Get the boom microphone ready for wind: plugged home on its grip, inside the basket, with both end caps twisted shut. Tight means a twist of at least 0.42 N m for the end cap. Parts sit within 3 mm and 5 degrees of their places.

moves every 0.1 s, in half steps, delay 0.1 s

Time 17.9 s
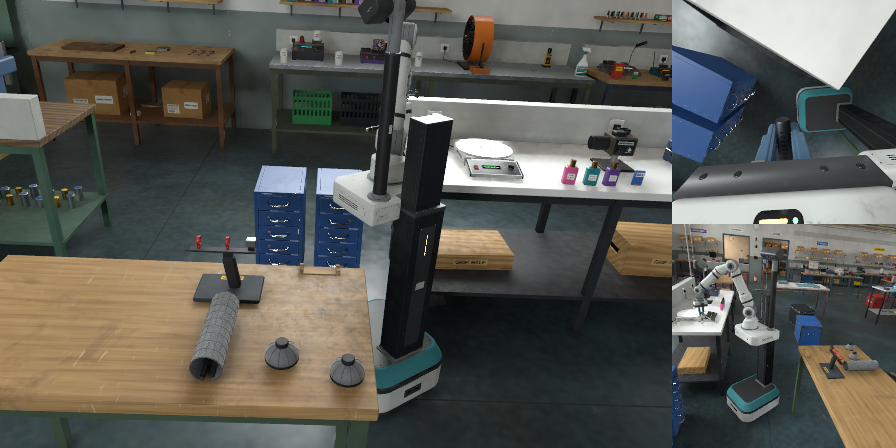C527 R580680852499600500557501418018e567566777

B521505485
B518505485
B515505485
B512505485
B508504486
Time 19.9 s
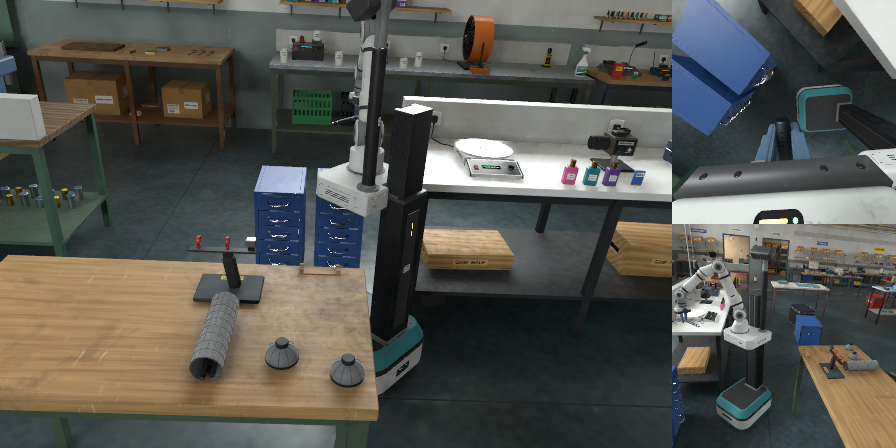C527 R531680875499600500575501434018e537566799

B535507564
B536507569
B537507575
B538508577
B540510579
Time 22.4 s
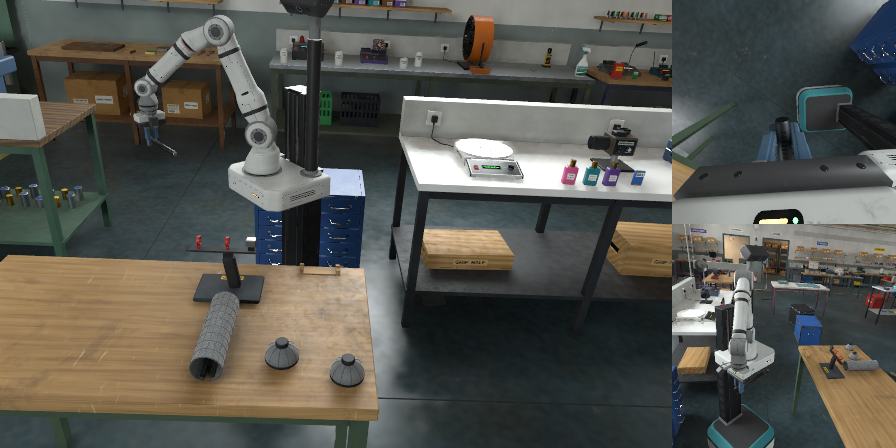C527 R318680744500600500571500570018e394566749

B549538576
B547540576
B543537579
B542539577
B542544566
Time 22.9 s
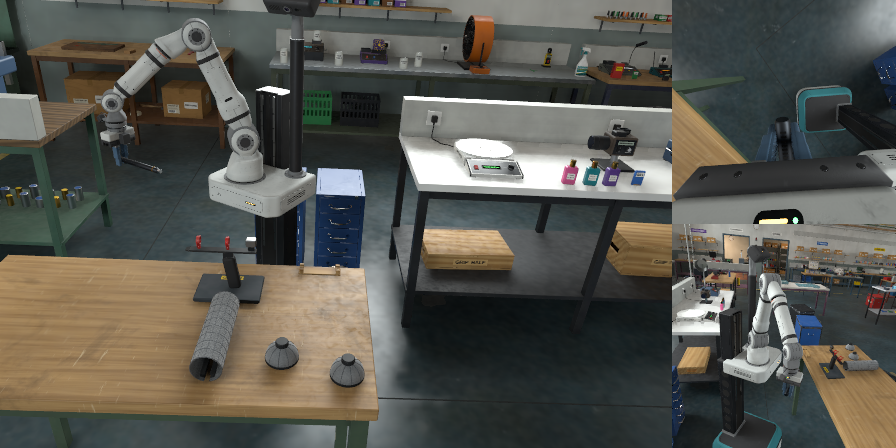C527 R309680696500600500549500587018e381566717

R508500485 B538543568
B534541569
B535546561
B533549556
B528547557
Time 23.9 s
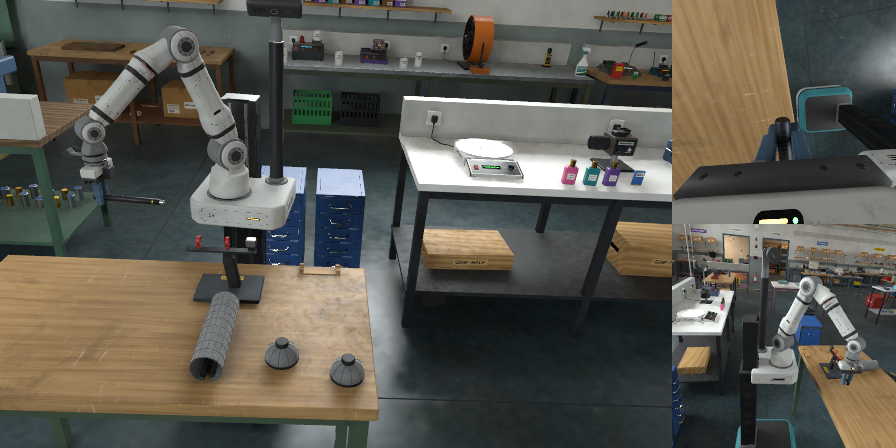C527 R324680615500600500507500600018e380566664

B516555527
B512554525
R497498506 B510555520
R497498506499502499500 B508556513
B506557507
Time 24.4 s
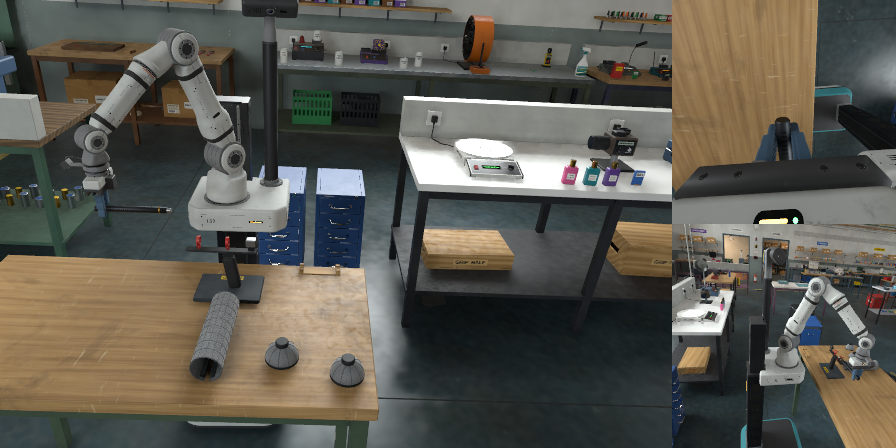C527 R334680594500600499494501600018e384566650

B503557502
B502557494
R498498504
hold
hold
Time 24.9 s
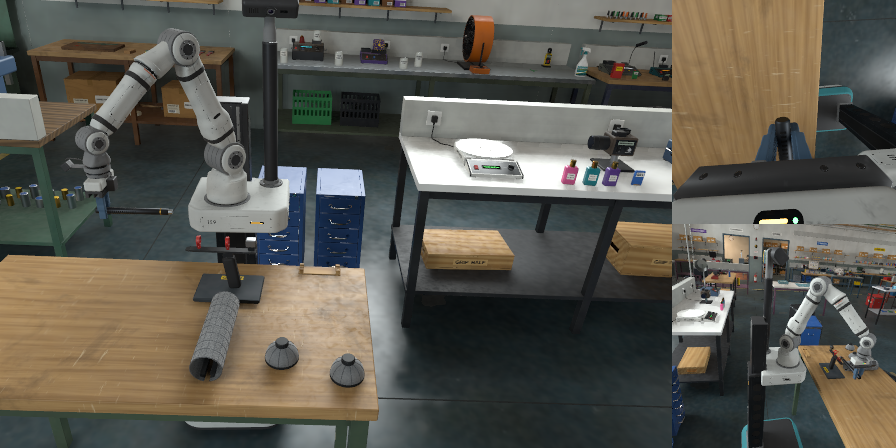C527 R335680593500600499494501600018e385566648

hold
hold
R504504496 B500500500
R507512490
R513518485500502500500
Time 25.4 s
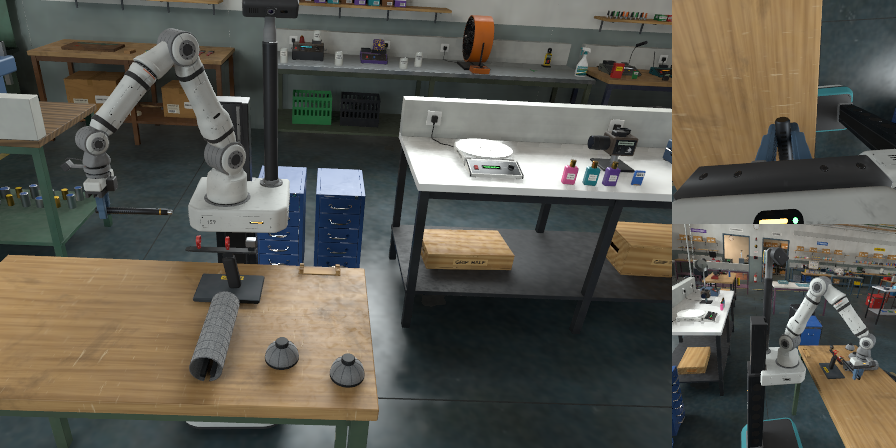C527 R336681592500600499494501600018e385566649

R510524482
R512530478500504497500
R515532478500504497500
R516532476
R518532475500502500500
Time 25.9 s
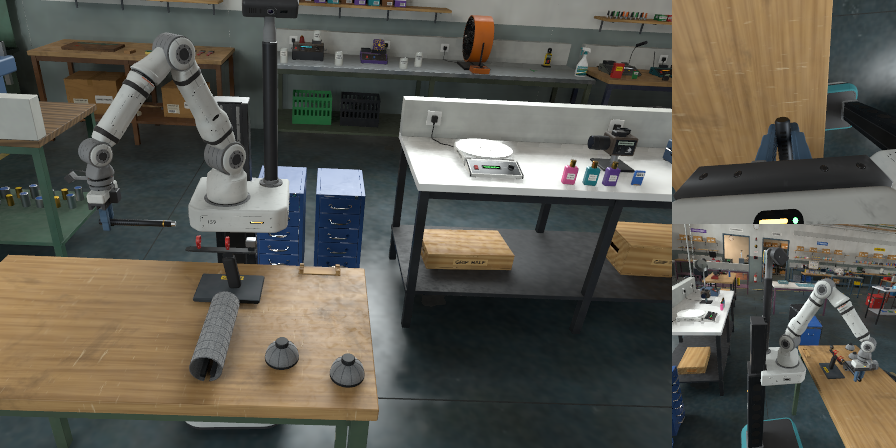C527 R339688587501600499497501600018e383568643

R519530477
R523528481499504499500
R530520485
R533514488
R536508494
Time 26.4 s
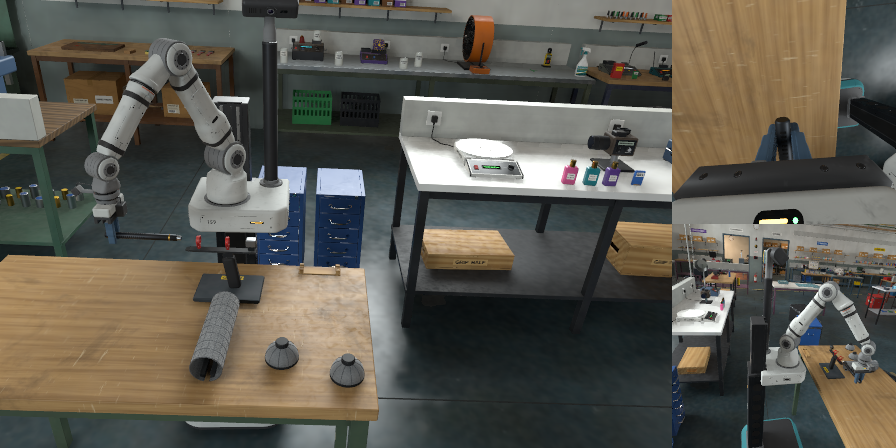C527 R345695581500600499499501600018e382571637

R534506498
R530502499
R524500502
R514498500501500499500
hold
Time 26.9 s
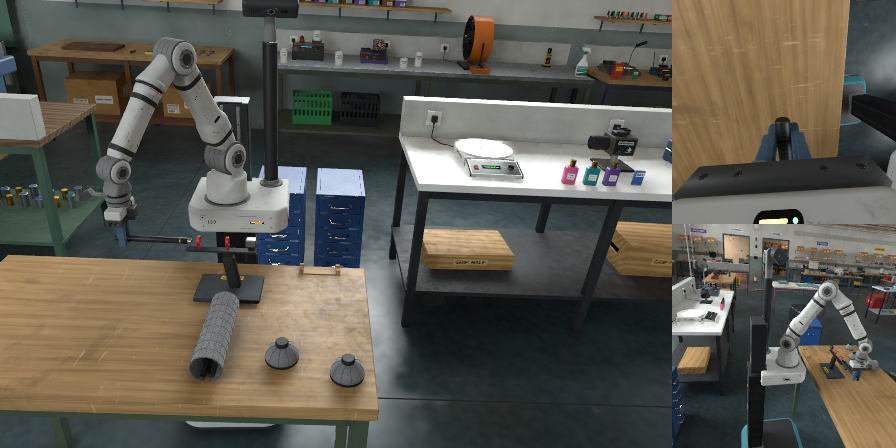C527 R352697581500600499499501600018e385570636

hold
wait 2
R503500500
R507500502
R510500502
R513498502
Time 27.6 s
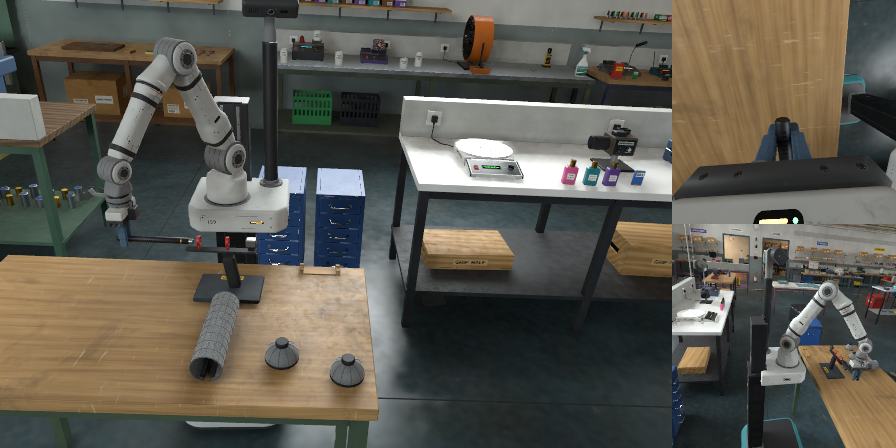C527 R353697581501600499499501600018e386570636

R513498502
R513498502
R513498502
R513498502
R513500502
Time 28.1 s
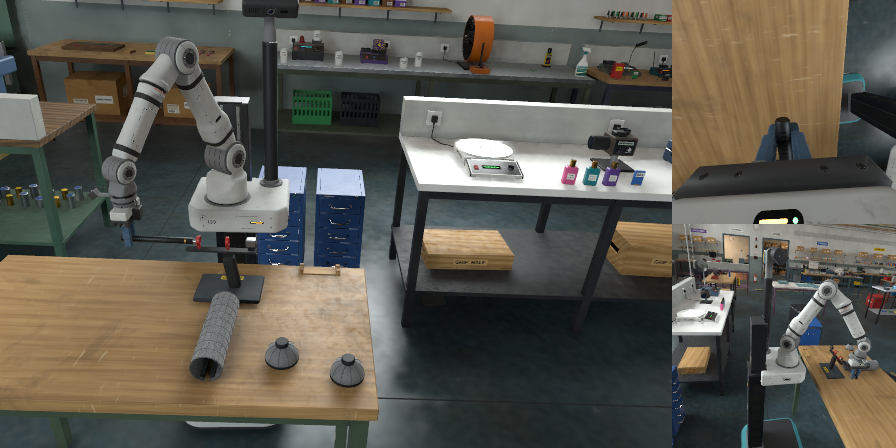C527 R356697581501600499499501600018e387570636

R513500499
R511498498
R511498498
R511498500
R511500500
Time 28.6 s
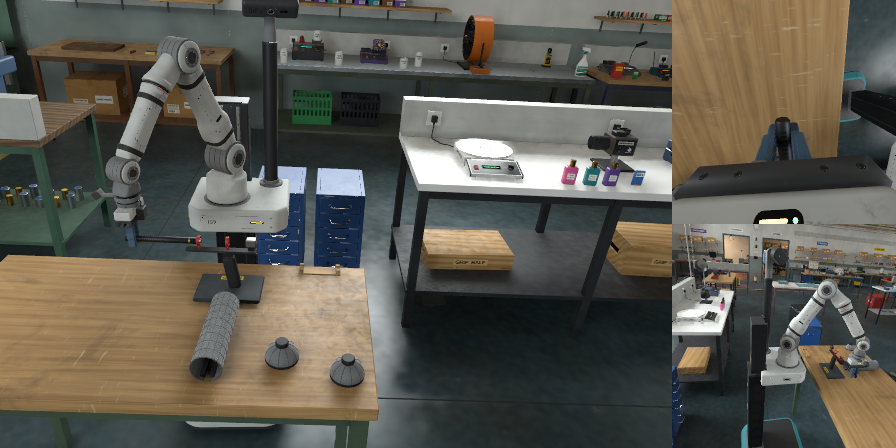C527 R359696581501600499499501600018e388569637

R511500500
R511500500
R511500500
R511500500
R510500502
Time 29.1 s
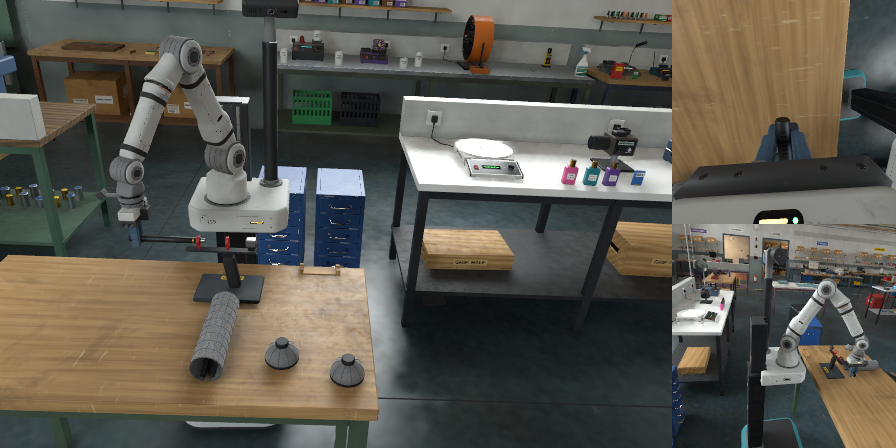C527 R362696581501600499499501600018e390569637

R510500502
R513500502
R514498500
R513500499
R511500500
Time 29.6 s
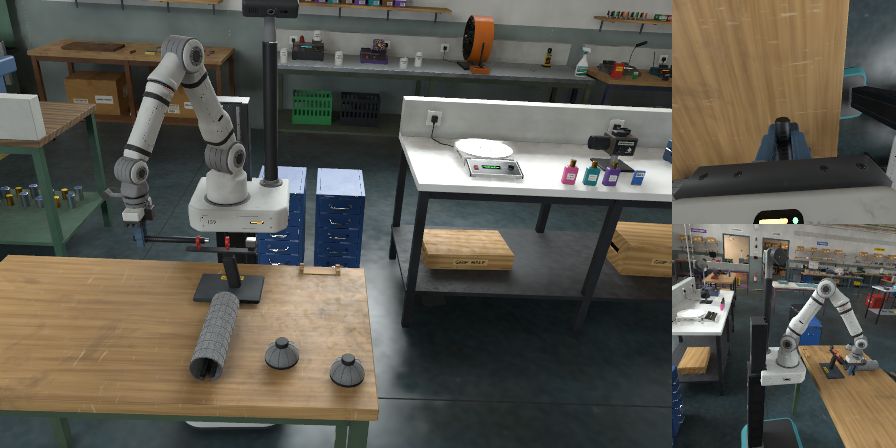C527 R365697581501600499500501600018e391569637

R510500502
R511498500
R514498500
R514500500
R511500500
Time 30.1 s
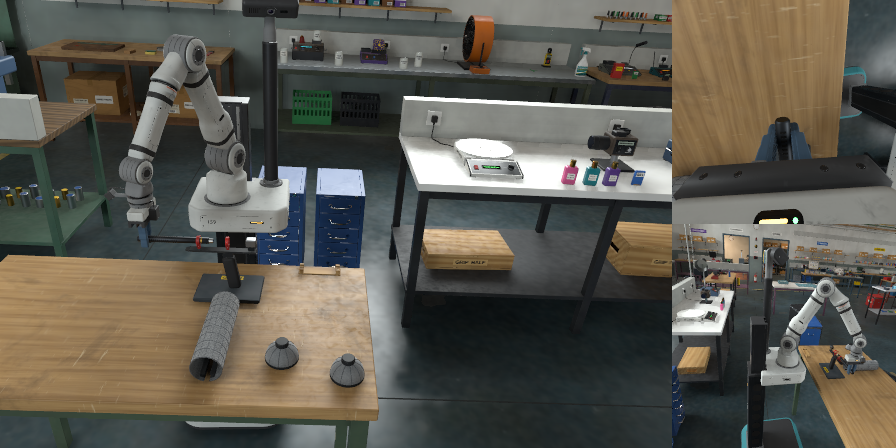C527 R368696581501600499499501600018e393568638

R511500500
R511500500
R511498500
R511498500
R511498500
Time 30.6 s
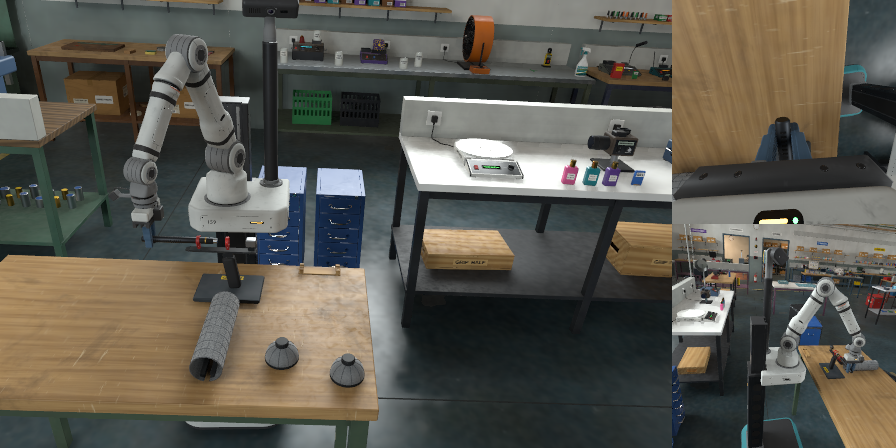C527 R371696581501600499499501600018e394568638

R513498499
R513498499
R510498499
hold
hold
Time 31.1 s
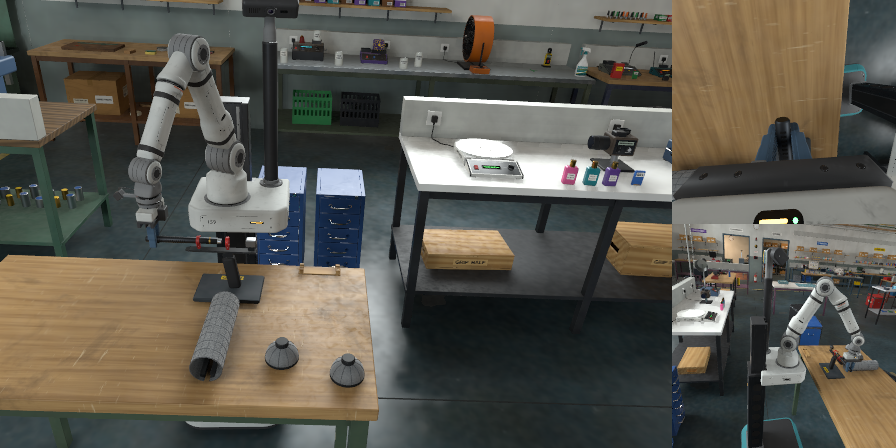C527 R374696581501600499499501600018e395567638

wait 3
R503500500
R507500502
R510502502
R510500502
R508500500
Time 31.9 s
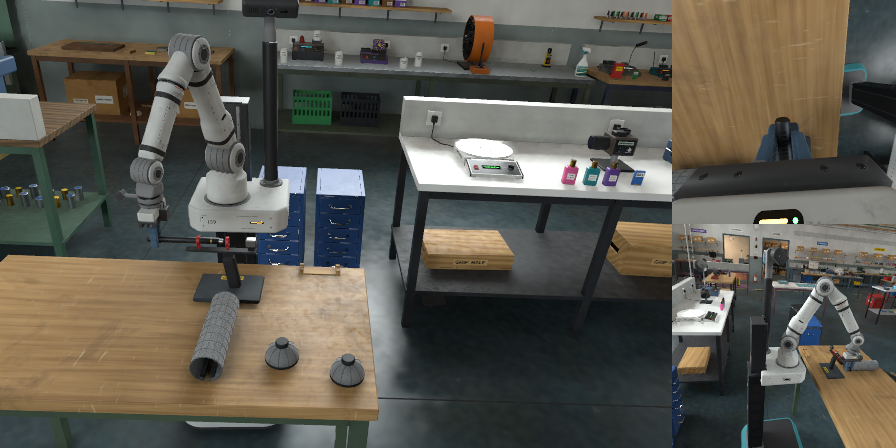C527 R375696581501600499499501600018e396567638

R510500502
R511500500
R511500500
R511500500
R511500500
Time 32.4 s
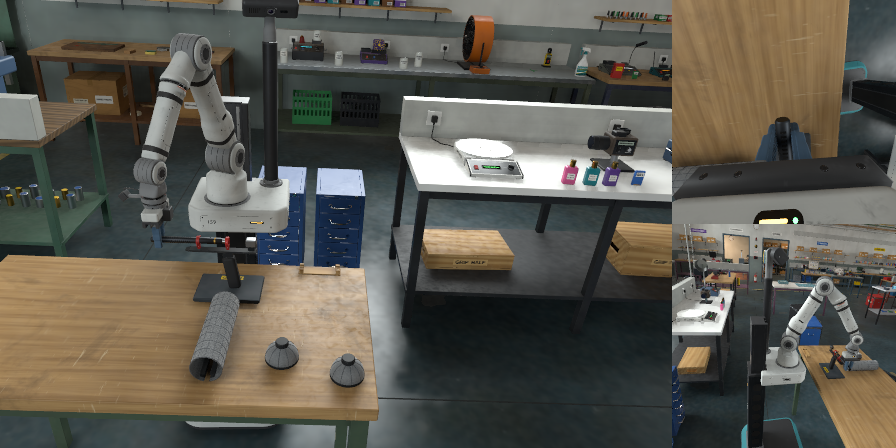C527 R378696581501600499499501600018e397567639

R511500500
R510500502
R510500502
R511500503
R511500503
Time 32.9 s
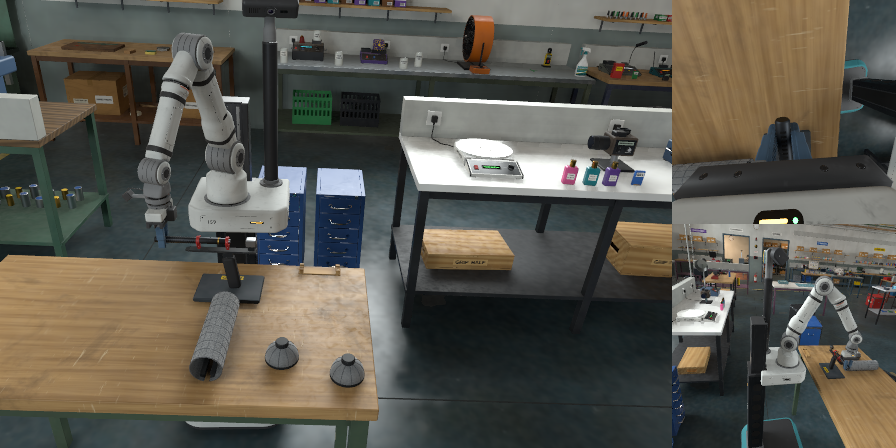C527 R380696581501600499499501600018e398567639

R500498500 B500500500
R496500501
hold
hold
hold
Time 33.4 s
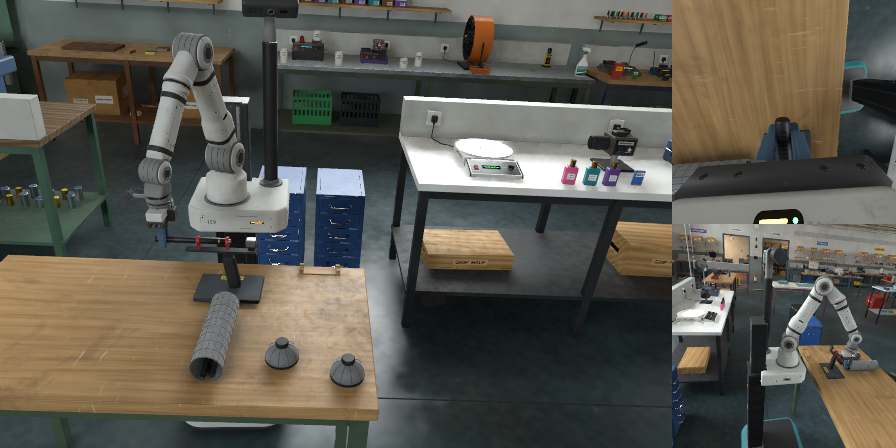C527 R381696581501600499499501600018e398567639

hold
hold
R500500503500500500500
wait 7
R501500501
R506500500
R508500500
R511500500
R511500500
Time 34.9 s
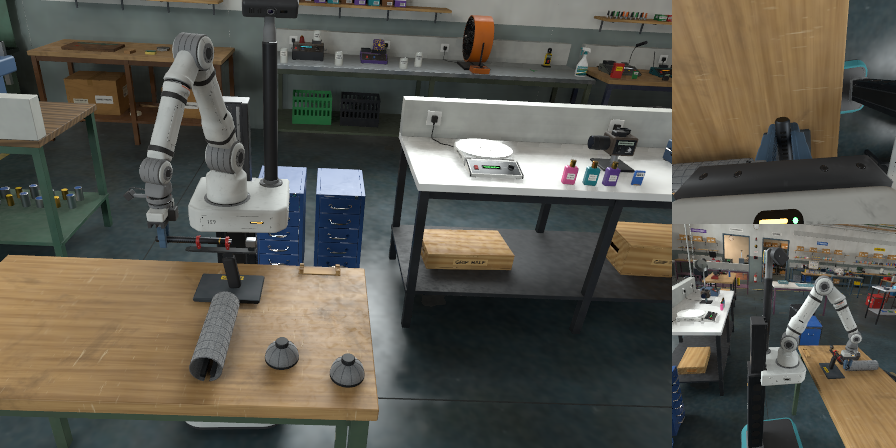C527 R381696581501600499499501600018e398567639

R510500502
R508498500
R508498500
R510498499
R510498499
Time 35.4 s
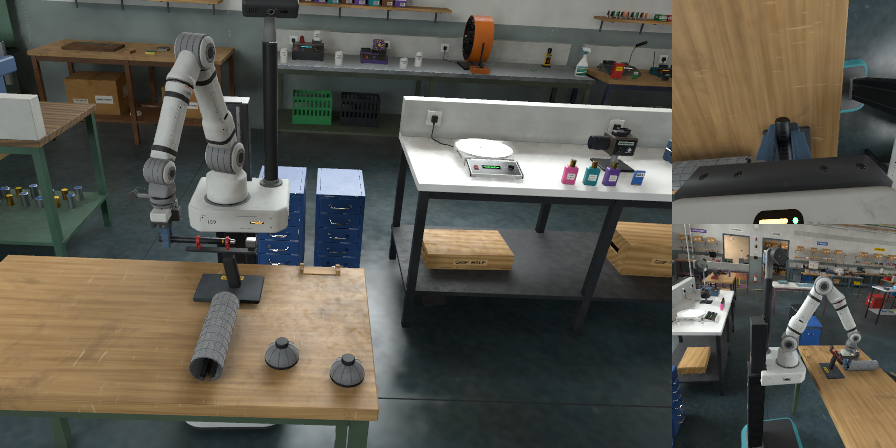C527 R384696581500600499499501600018e399566639

R510498499
R510500499
R508500500
R508500500
R508500500
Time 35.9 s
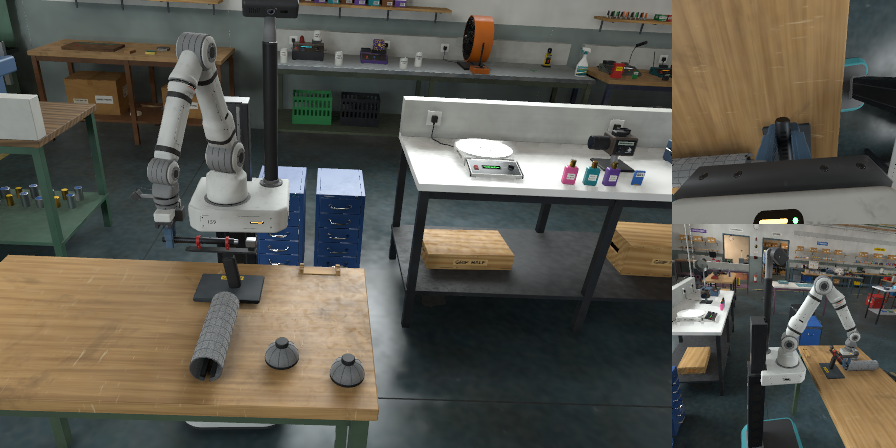C527 R386696581500600499499501600018e400566639

R510500502
R510500502
R510500502
R510500502
R508500500
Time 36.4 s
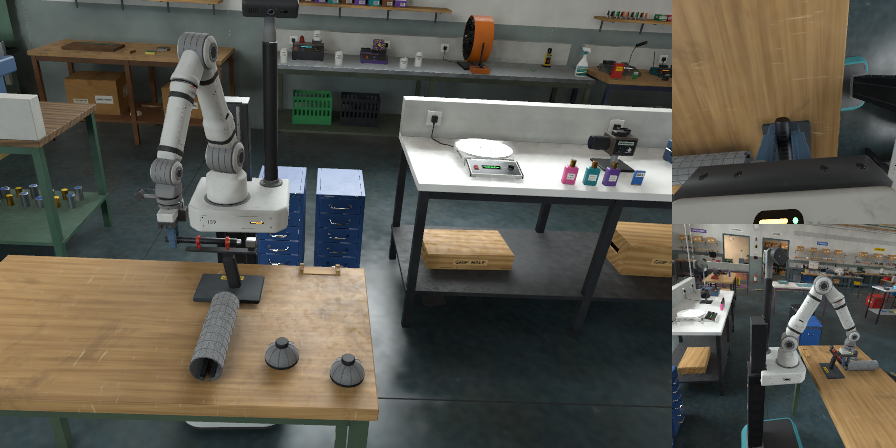C527 R388696581500600499499501600018e401566640

R508500500
R508500500
hold
R503500500
hold
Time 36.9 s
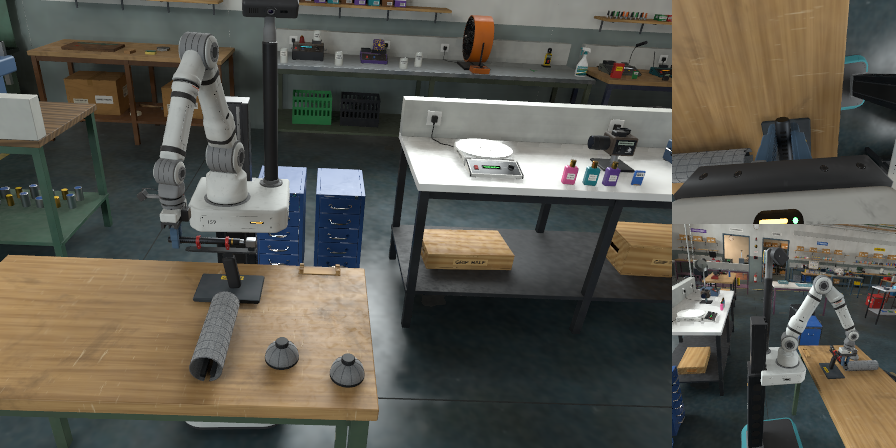C527 R390696581500600499499501600018e402566640

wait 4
R503500500
R504500499
R504500499
R504500499
R506498500
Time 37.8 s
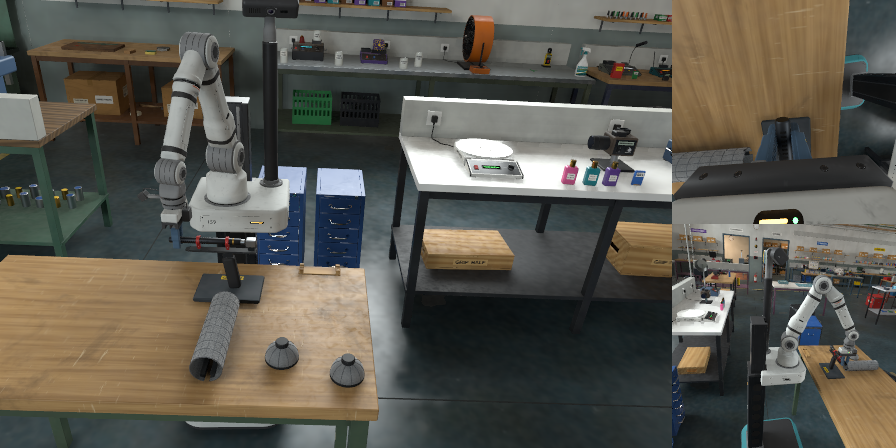C527 R391696581500600499499501600018e402566640

R506500500
R506500500
R504500502
R506500500
hold
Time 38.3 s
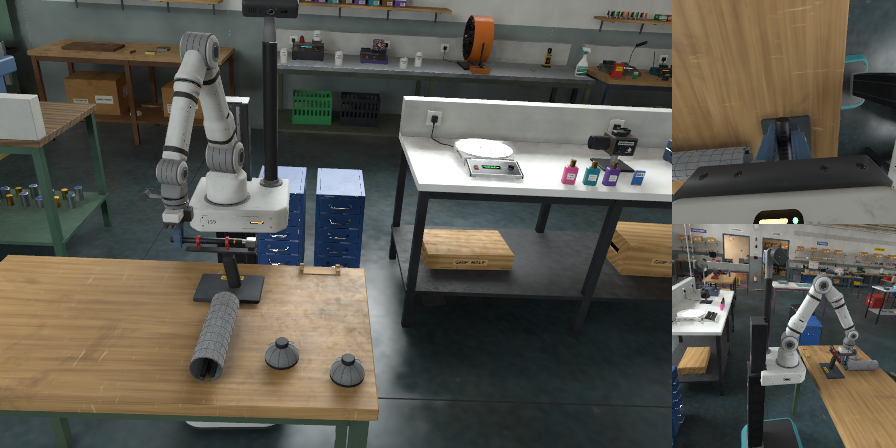C527 R392696581500600499499501600018e403566640

R507500499
hold
R504500499
R504500499
R506500500
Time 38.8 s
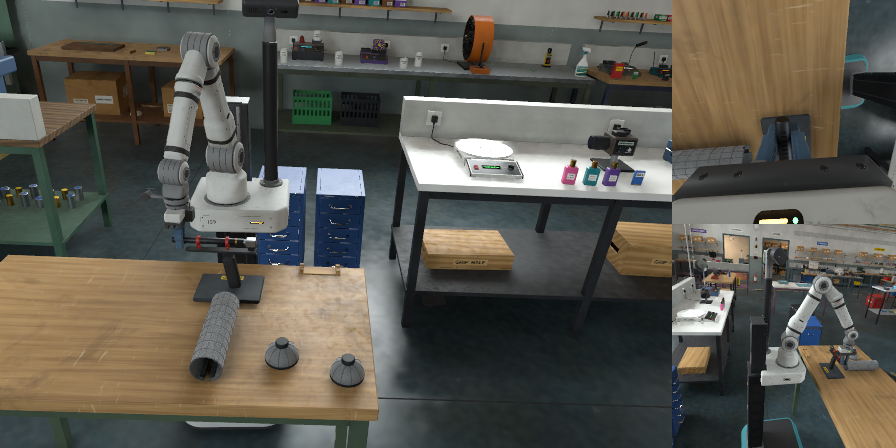C527 R393696581500600499499501600018e403566640

hold
R504500499
R504500499
R506500500
R507500499
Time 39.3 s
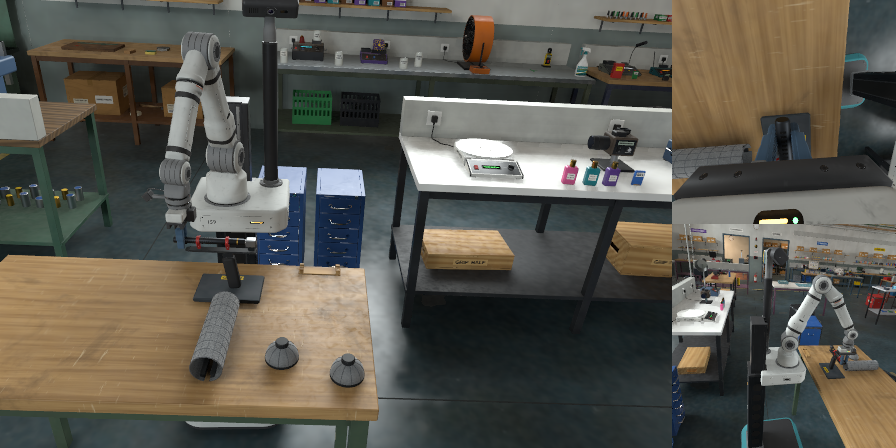C527 R394696581500600499499501600018e404566640

hold
R506500497
hold
R509502497
R510502499
R511502500
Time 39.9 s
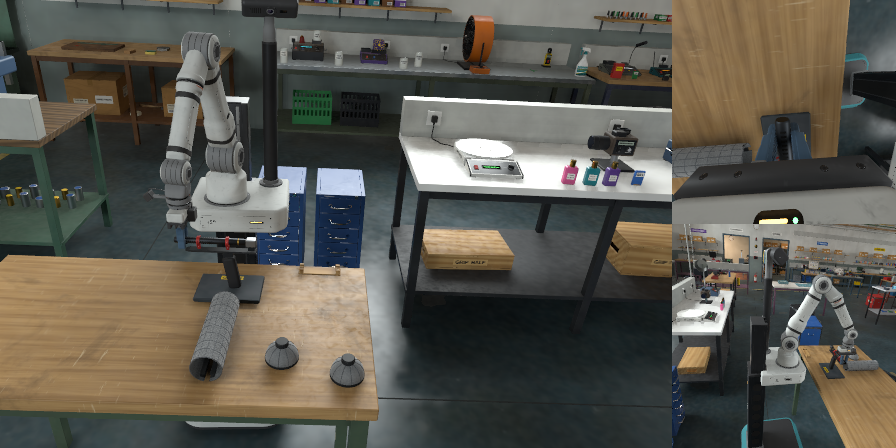C527 R395696581500600499499501600018e404566640

hold
R511502500
hold
hold
hold
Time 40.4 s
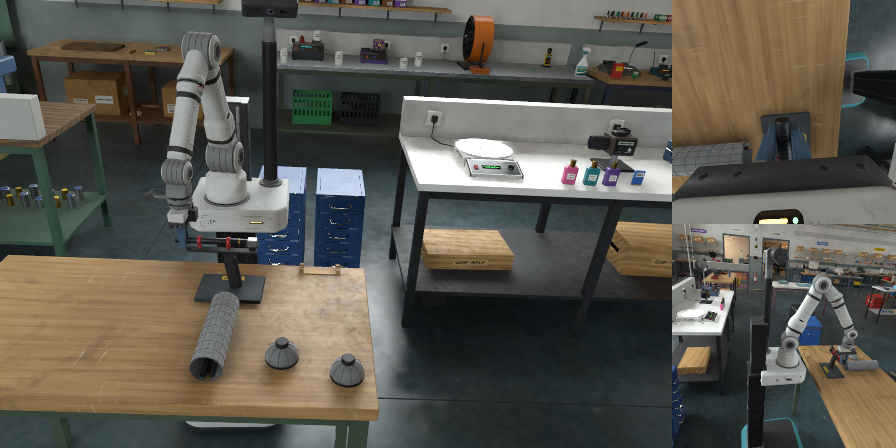C527 R396696581501600499499501600018e404566640

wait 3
R504502499
R503502500
R500500500
hold
R497500500
hold
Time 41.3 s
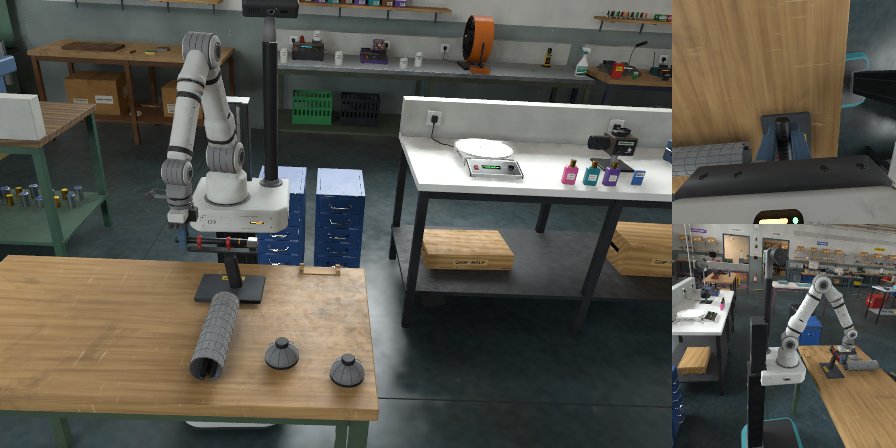C527 R396696581501600499499501600018e404566640

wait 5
R500498500
hold
hold
hold
R500500500500500500524
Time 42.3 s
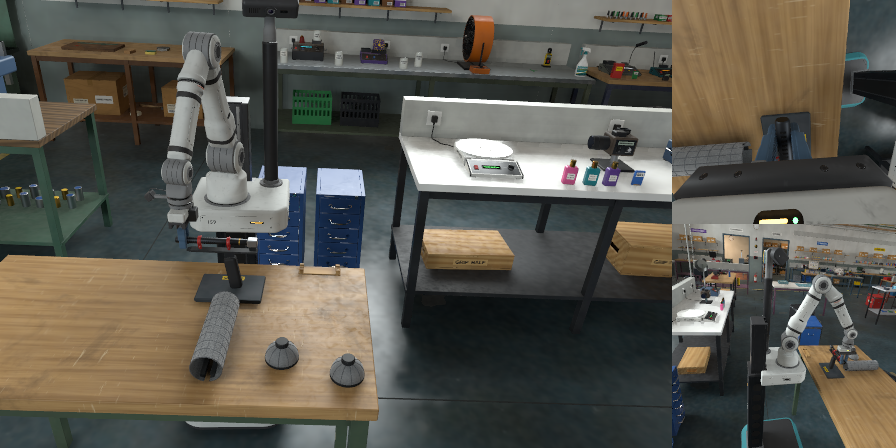C527 R396696581500600499499501600018e404566640

hold
hold
hold
hold
hold
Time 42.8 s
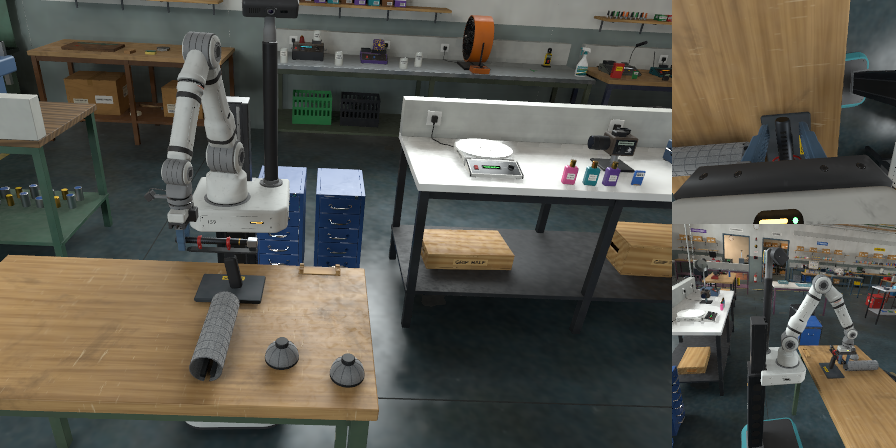C527 R396696581500600499499501600042e404566640

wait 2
R497484500
R496464501
R499446501
R503438500
R504436493500496500500
R505442487500490500510
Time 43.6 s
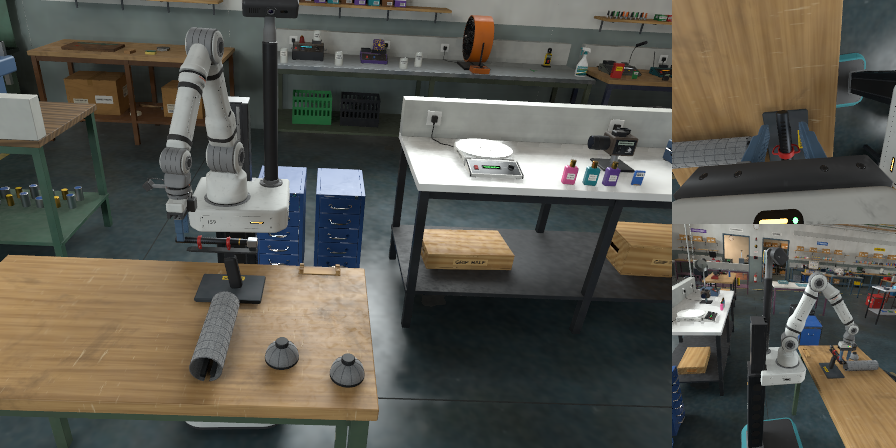C527 R395688581500600499499501600042e405563648

R509460480500482500500
R514478474500478500519
R517492465500472500500
R518500464500470500520
R518504464500468500500
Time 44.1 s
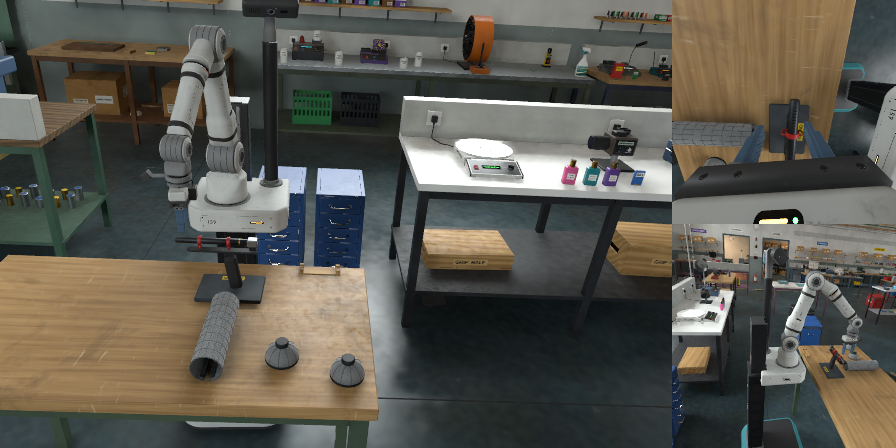C527 R398677576500600499486501599055e406562650

R519506462500468500512
R521506464500468500500
R522506462500468500511
R524506464500468500500
R525504465500468500511
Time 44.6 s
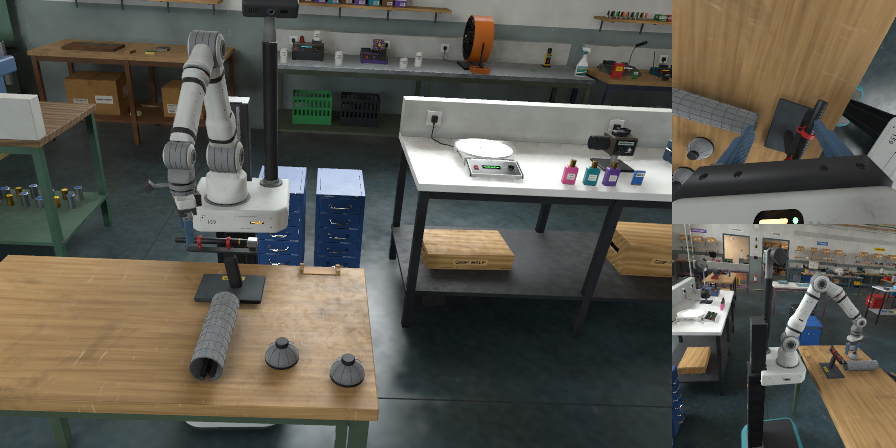C527 R403679566501600499456501590090e407565641

R524504464500468500500
R522506462500468500511
R522508462500468500500
R524506461500468500500
R522504462499468499500
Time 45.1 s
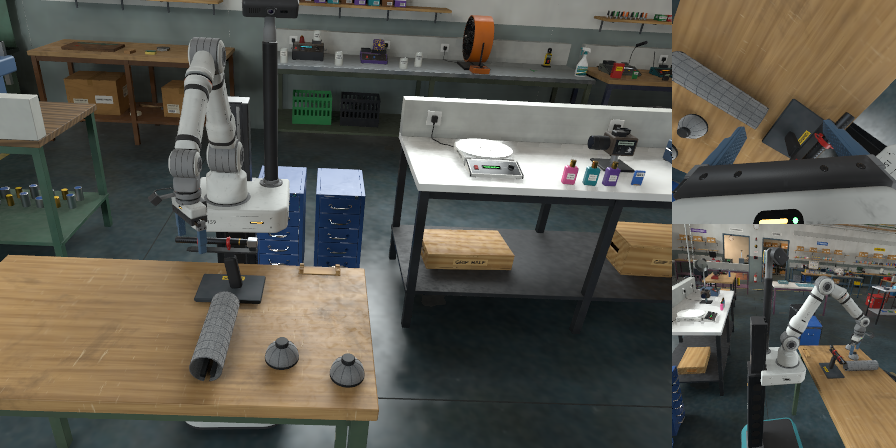C527 R409680556500600500432500573110e409569633

R522504462499468499500
R521506464500468500500
R522508462500468500500
R521508461500468500500
R521506461500468500500
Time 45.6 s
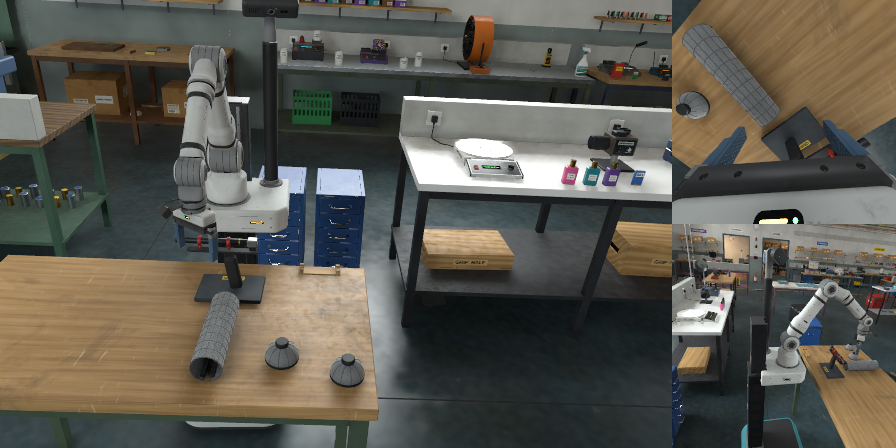C527 R415682547501600500414501551110e412573625

R524512461500468500500
R525518457499470499500
R527528450499470499500
R530534444500470500500
R534542440500472500500
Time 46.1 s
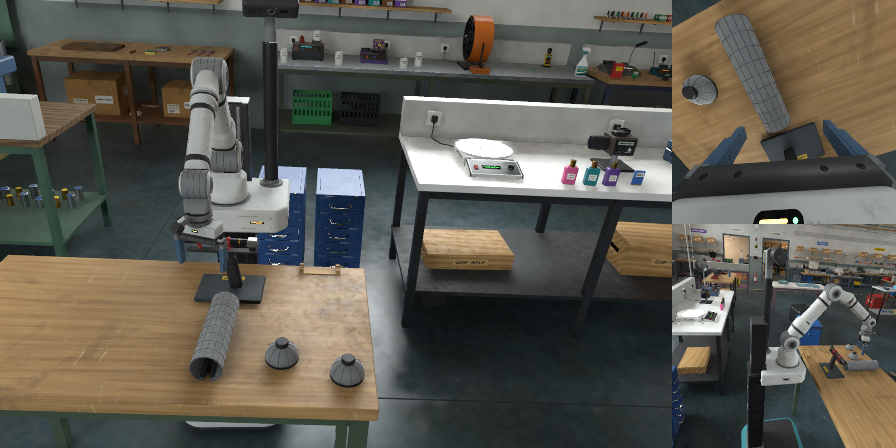C527 R421685537501600500404501528110e414580615

R534548440500474500500
R530558444497476500500
R525564454497480500500
R519564468499486499500
R512560481500492500500
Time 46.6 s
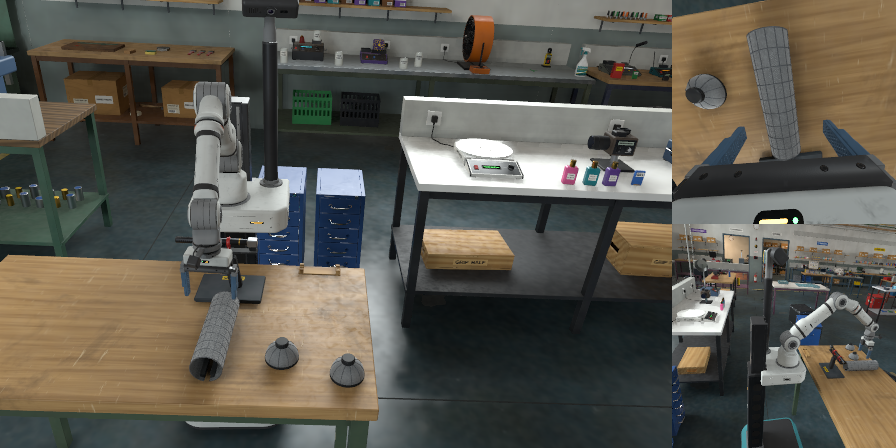C527 R428697522501600501400501504110e419593601

R506552489
R504542496
R501524499
R499508501
R499500501
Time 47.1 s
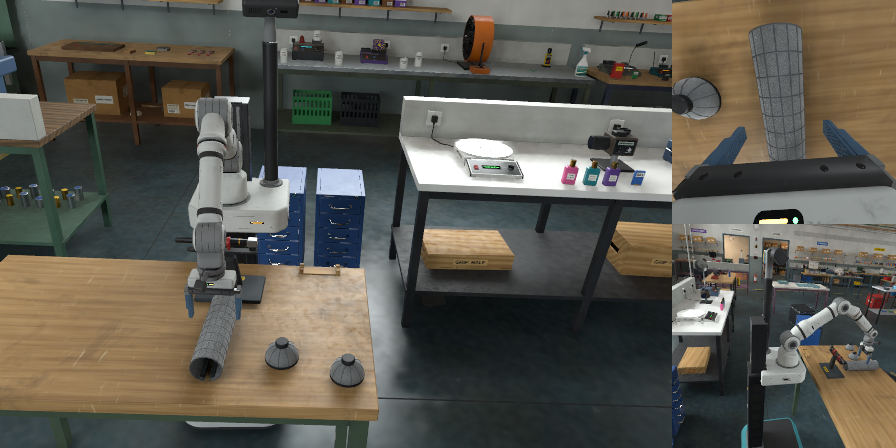C527 R431711518501600501400501499110e420601595

hold
hold
R500506500
R501516501
R501526501
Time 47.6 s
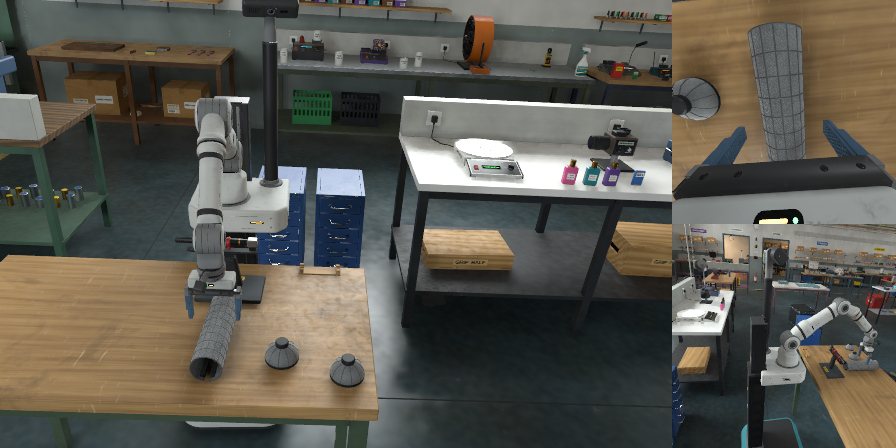C527 R431712518501600500400501499110e420601595

R501534501
R499538501
R497542500
R497546500
R499546499
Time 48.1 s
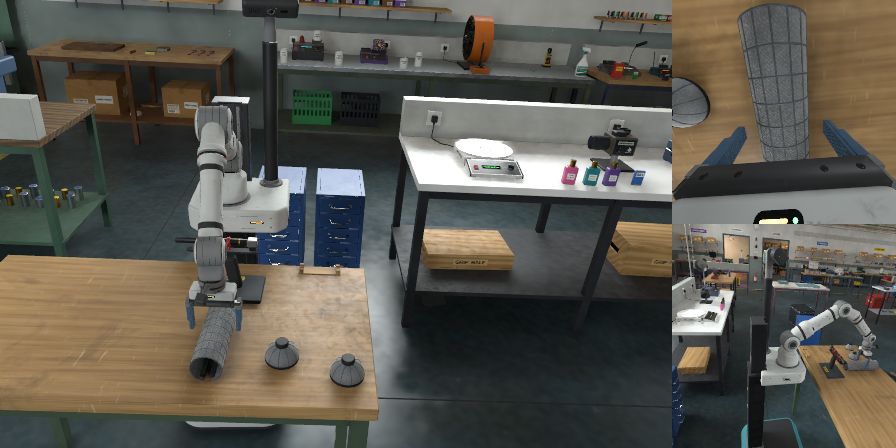C527 R431720519501600501400501499110e421606592

R499542501
R499534501
R500528503
R503522503
R503512500
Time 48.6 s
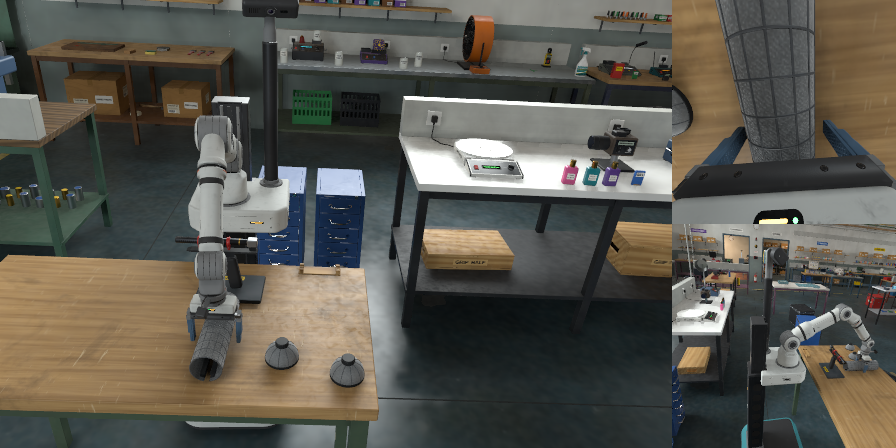C527 R431731519501600501400501499110e421611589

R501504501
hold
hold
R500500500500500500493
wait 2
R500498500500500500493
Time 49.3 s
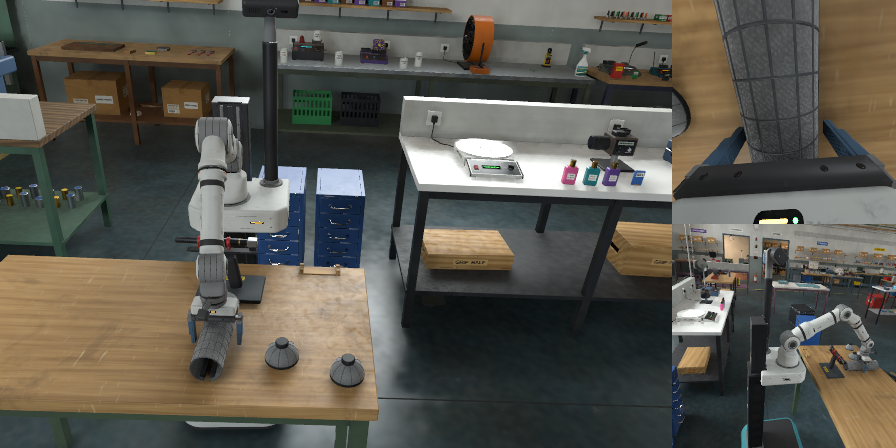C527 R431732519501600501400501499106e421612588

hold
R500498500500500500493
R499500501
R499500501500500500493
hold
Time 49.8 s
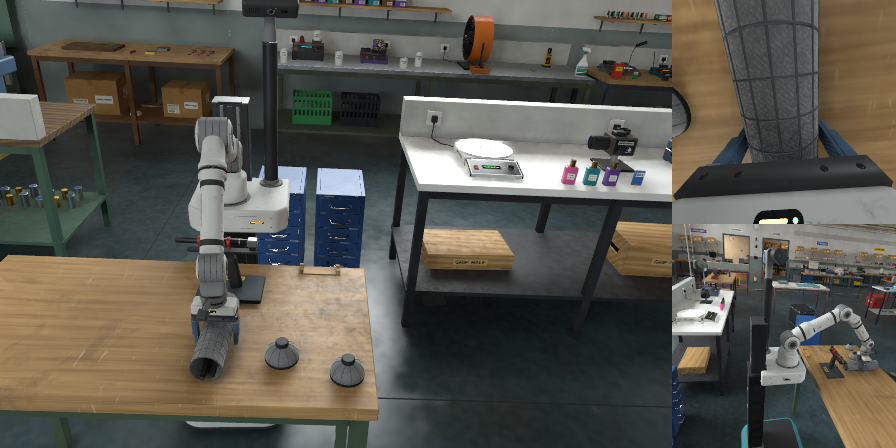C527 R431732519501600501400501499092e421612588

R500500500500500500493
hold
R500500500500500500493
hold
hold
